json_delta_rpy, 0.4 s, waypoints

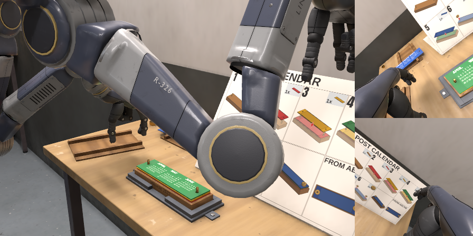R 411 -427 323, 0 0 -100, 100 0 0, 96, tips 15 -12 123, 24 105 124, 6 106 125, -10 40 66, -22 39 60. L 327 57 85, -2 0 -100, -100 0 2, 74, tips 15 -2 125, 24 -91 126, 7 -91 125, -10 -40 66, -22 -39 59. Base. Camera -132 -714 441, 60 73 -33, 77 -63 -1

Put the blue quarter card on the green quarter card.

{"right": {"position": {"x": -0.9, "y": -0.5, "z": 0.1}, "rotation": {"roll": 0.0, "pitch": -0.1, "yaw": 0.0}, "thumb": {"thumb_x": -0.1, "thumb_y": 0.4, "thumb_z": 0.1}, "index": {"index_x": 0.1, "index_y": 0.1, "index_z": 0.0}, "middle": {"middle_x": -0.4, "middle_y": 0.0, "middle_z": 0.0}, "ring": {"ring_x": 0.0, "ring_y": 0.0, "ring_z": 0.3}, "little": {"little_x": 0.5, "little_y": 0.2, "little_z": -0.1}}, "left": {"position": {"x": 56.9, "y": 62.9, "z": -1.1}, "rotation": {"roll": 0.3, "pitch": -0.8, "yaw": 1.2}, "thumb": {"thumb_x": 0.0, "thumb_y": -0.1, "thumb_z": 0.0}, "index": {"index_x": 0.0, "index_y": 0.5, "index_z": 0.0}, "middle": {"middle_x": 0.0, "middle_y": -0.2, "middle_z": 0.0}, "ring": {"ring_x": 0.0, "ring_y": 0.0, "ring_z": 0.1}, "little": {"little_x": 0.2, "little_y": 0.0, "little_z": -0.4}}, "base": {"forward": -0.1, "left": 0.0, "turn_left": 0.0}}
